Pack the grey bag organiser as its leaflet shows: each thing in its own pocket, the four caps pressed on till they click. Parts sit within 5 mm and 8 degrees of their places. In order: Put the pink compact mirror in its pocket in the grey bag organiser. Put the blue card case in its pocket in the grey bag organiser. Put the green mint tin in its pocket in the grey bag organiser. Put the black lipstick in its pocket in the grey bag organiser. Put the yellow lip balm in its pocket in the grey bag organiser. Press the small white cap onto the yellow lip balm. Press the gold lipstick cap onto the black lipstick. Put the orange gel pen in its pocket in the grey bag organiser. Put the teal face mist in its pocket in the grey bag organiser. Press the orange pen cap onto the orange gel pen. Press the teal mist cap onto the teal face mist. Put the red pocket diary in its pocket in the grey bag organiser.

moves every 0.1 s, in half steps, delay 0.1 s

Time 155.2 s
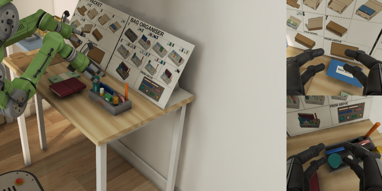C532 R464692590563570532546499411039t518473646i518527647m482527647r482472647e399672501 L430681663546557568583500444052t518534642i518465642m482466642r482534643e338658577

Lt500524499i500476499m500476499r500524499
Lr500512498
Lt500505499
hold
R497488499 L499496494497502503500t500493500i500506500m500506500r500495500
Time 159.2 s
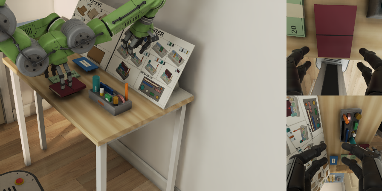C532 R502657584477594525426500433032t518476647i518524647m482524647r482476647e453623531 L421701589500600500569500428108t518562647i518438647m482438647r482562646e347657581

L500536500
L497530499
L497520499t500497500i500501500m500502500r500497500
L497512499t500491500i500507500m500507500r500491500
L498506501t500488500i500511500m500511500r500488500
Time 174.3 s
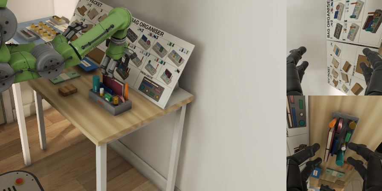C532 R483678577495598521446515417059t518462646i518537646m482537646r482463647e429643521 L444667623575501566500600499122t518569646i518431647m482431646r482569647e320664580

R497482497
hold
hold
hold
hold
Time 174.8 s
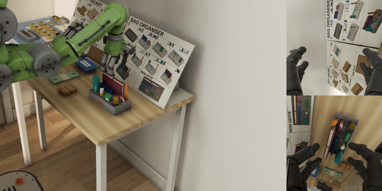C532 R483675576498598521451517415060t518462646i518538647m482537646r482463647e426642520 L444667623575501566500600499122t518569646i518431647m482431646r482569647e320664580

hold
hold
hold
hold
hold
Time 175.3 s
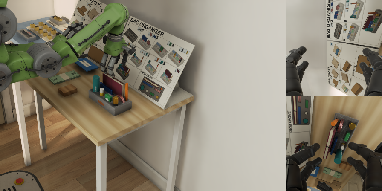C532 R483675576498598521451517415060t518462646i518538647m482537646r482463647e426642520 L444667623575501566500600499122t518569646i518431647m482431646r482569647e320664580

hold
hold
hold
hold
hold
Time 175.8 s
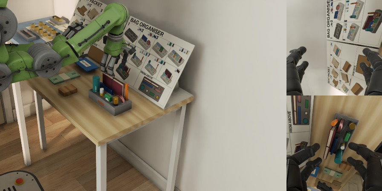C532 R483675576498598521451517415060t518462646i518538647m482537646r482463647e426642520 L444667623575501566500600499122t518569646i518431647m482431646r482569647e320664580

done
